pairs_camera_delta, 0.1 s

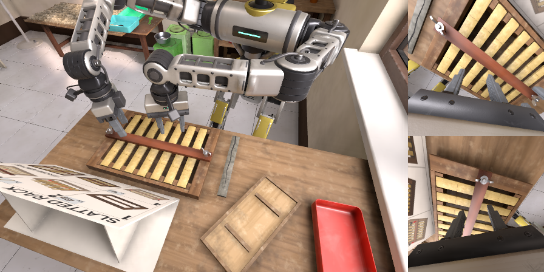R -253 -30 628, 16 66 74, -19 -71 68, 50. L -97 -23 617, 1 63 77, -99 10 -7, 50. Base. Camera 553, -2 -63 -77

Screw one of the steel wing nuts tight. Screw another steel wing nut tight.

R: position x=-3 y=-3 z=-2 rotation rx=-1.0 ry=-6.3 rz=-6.5 | L: position x=+5 y=+1 z=-4 rotation rx=+0.0 ry=-4.4 rz=-6.1
